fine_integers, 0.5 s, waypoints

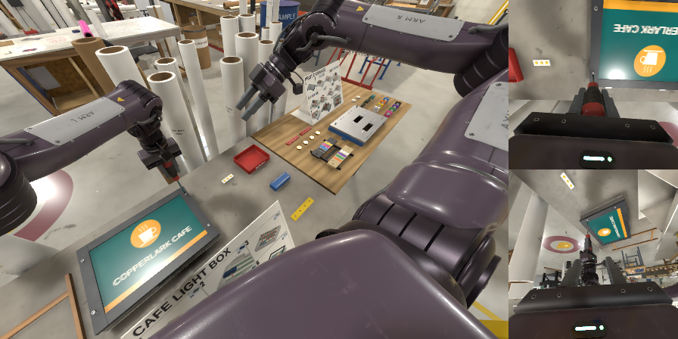R 511 -248 1310, 16 69 -71, -97 23 0, 47. L 604 6 1098, 0 0 -100, -13 99 0, 29. Base. Head -32 50. Camera 122 -44 1578, 54 -34 -77, -53 -85 0
51081,-24836,130979,-15188,19225,6324,4657,60354,609,109797,2098,-31312,46,2900,0,0,0,-5573,8791

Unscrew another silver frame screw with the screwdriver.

51068,-24813,130997,-15200,19221,6298,4657,60462,651,109812,-10524,-29610,41,31,-22,1,2,-5573,8791
